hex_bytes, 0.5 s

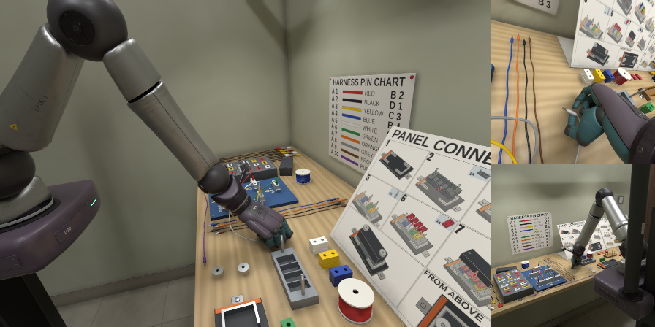R 27 410 495, 11 97 20, 88 0 -47, 5, tips 18 33 106, 18 61 107, 7 44 74, -10 40 66, -21 39 59. Base. Camera 405, -4 35 94, 99 12 0

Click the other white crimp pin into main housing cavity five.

7FF80080A800800800FFF81C8DE78B83371D7868017FF7CA8037FA7D88038017DA800800800
